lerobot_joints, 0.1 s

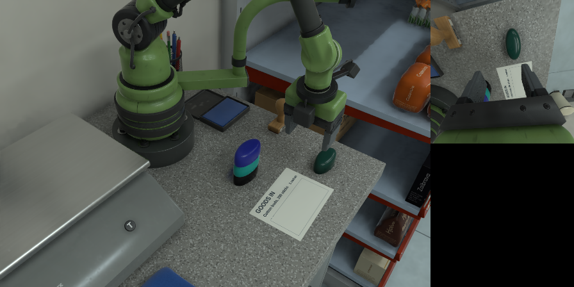R joints -65 46 106 10 31 87, 117 306 95, -10 10 -99, 71 71 0, 68. Camera 675 56 578, -74 9 -66, 11 99 0
{"j1.pos": -64.9, "j2.pos": 46.0, "j3.pos": 106.0, "j4.pos": 9.5, "j5.pos": 30.6, "j6.pos": 86.6, "grip.pos": 72}

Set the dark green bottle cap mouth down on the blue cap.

{"j1.pos": -66.9, "j2.pos": 54.6, "j3.pos": 93.1, "j4.pos": 12.7, "j5.pos": 34.5, "j6.pos": 84.1, "grip.pos": 72}
